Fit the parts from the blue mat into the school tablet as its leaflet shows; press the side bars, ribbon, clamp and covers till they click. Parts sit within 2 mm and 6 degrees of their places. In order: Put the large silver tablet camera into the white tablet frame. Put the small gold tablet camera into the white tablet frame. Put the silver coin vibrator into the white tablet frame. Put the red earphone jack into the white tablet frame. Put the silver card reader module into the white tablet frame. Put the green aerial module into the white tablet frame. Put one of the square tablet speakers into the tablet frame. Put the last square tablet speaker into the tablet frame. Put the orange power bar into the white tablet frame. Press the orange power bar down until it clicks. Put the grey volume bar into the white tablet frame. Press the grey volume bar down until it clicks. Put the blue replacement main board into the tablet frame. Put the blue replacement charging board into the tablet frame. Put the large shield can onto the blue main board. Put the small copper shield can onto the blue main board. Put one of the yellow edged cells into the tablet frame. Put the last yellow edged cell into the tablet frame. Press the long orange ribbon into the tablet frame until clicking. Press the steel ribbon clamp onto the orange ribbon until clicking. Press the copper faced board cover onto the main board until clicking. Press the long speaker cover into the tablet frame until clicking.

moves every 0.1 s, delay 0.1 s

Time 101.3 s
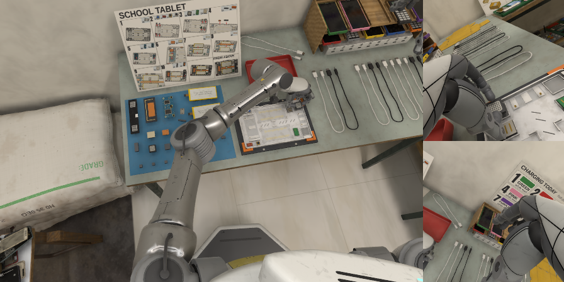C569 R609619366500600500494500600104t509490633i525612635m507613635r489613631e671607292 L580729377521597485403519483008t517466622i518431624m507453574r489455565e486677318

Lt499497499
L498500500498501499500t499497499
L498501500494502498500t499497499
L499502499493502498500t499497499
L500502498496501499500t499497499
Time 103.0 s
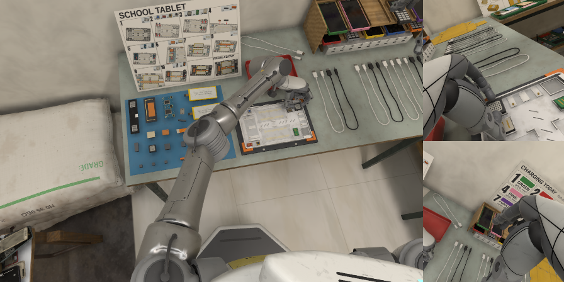C569 R609619366500600500494500600104t509490633i525612635m507613635r489613631e671607292 L580730376522593471403517483008t517466622i519430624m507453572r489455564e496672318

Lt499495499m500500499r500500499
L499500498t499495499m500500499
Lt498496499
Lt498496499
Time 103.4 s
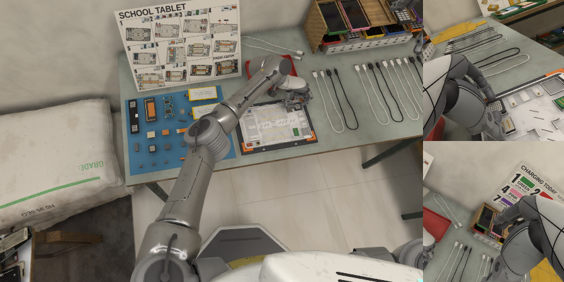C569 R609619366500600500494500600104t509490633i525612635m507613635r489613631e671607292 L580731377522593471403517483008t517466622i519430624m507452570r489454562e496671318

Lt499497499i500505498
Lt500499500i500501500
Lt500501500i500499500
hold
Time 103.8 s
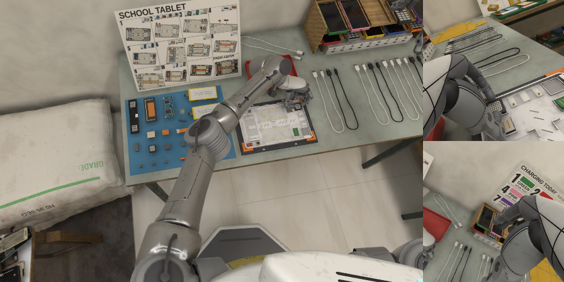C569 R609619366500600500494500600104t509490633i525612635m507613635r489613631e671607292 L580731377522593471403517483009t517466622i518430624m507452570r489454562e496671318

Lt500502500i500498500
hold
Lt500503501
Lt499503501
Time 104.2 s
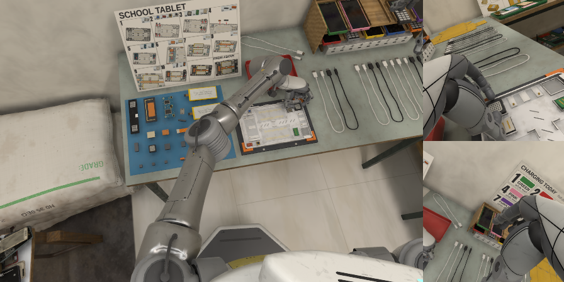C569 R609619366500600500494500600104t509490633i525612635m507613635r489613631e671607292 L580731377522593471403517483010t517467621i519429624m507452570r489454562e496671318

L498499498t499504501
L498497498
L498495498
L498492499
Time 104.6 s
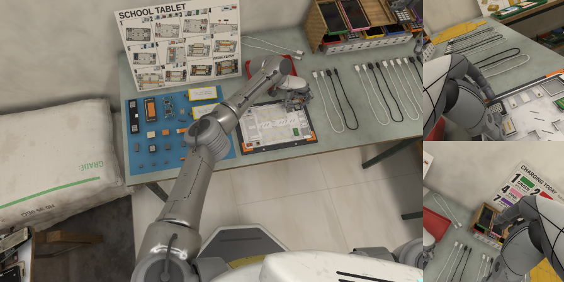C569 R609619366500600500494500600104t509490633i525612635m507613635r489613631e671607292 L580730377522593471403517483012t517469622i518428624m507452570r489454562e496671319

L498489500t500502500m500501502r500501502
L497487501t500501500m500501506r500501505
L496488502t500499500i499500500m500501508r500501506
L496492501t500499500r500501506
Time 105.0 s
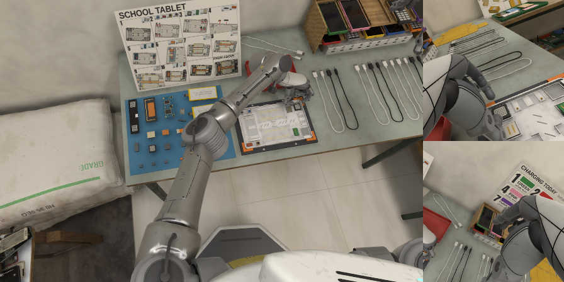C569 R609619366500600500494500600104t509490633i525612635m507613635r489613631e671607292 L579726378522593471403517483014t516471622i518428624m507453574r489455565e495670319

L498495500m500500504r500501504
Lr500501503
Lm500500502
hold
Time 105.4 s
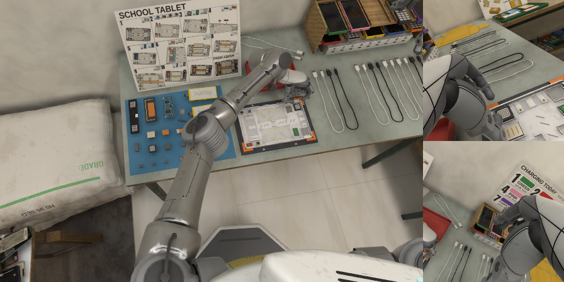C569 R609619366500600500494500600104t509490633i525612635m507613635r489613631e671607292 L579725379522593471403517483013t516470622i518428624m507453580r489457571e495669320

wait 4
L498498497
hold
hold
hold
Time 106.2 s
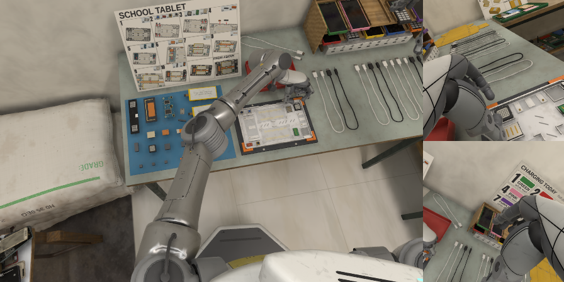C569 R609619366500600500494500600104t509490633i525612635m507613635r489613631e671607292 L579725378522593471403517483013t516470622i518428624m507453580r489457571e494669320

Lt501496501i500496501m500500502
Lt503483503i499478506m499498519r500501509
Lt508454498i502448502m496463551r498488539
Lt511439485i505428483m497406544r495441557
Lt510447480i509448480m499387508r492395529
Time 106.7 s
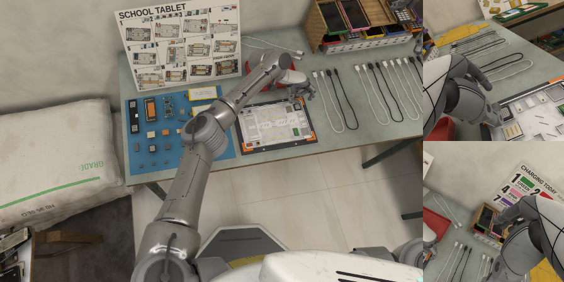C569 R609619366500600500494500600104t509490633i525612635m507613635r489613631e671607292 L579725378522593471403517483011t521441626i517390630m504438620r489454598e494669320

Lt507469481i509475484m502418478r494400493
Lt503486488i507490491m501477487r498451483
Lt501495495i502499500m500500499r500489491
Lt499505500i494525519m499531518r501511508
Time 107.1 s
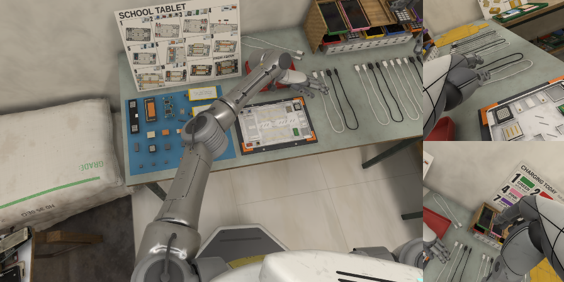C569 R609619366500600500494500600104t509490633i525612635m507613635r489613631e671607292 L579725378522593471403517483037t530398604i528348608m505341617r481350612e494669320

Lt497521499i489562531m500577513r502551518
Lt494541490i493587522m502603475r506594494
Lt494545484i498570507m502576451r507590454
Lt497530483i502545497m503533456r505551446
